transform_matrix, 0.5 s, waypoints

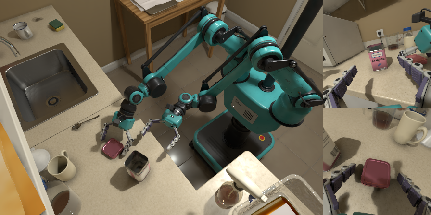R 859 -155 18, 69 25 -68, 34 -94 0, 116. L 709 -40 75, 94 35 0, 35 -94 0, 116. Camera 892 296 883, -32 -47 -82, -81 58 -2
right matrix: 0.642 0.342 0.686 0.859 0.232 -0.940 0.251 -0.155 0.731 -0.002 -0.683 0.018; gripper: 0.116
left matrix: -0.001 0.346 0.938 0.709 -0.006 -0.938 0.346 -0.040 1.000 -0.005 0.003 0.075; gripper: 0.116

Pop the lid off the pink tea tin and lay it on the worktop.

right matrix: 0.642 0.342 0.687 0.829 0.233 -0.940 0.250 -0.166 0.731 0.000 -0.683 0.104
left matrix: -0.003 0.346 0.938 0.709 -0.005 -0.938 0.346 -0.040 1.000 -0.003 0.005 0.075
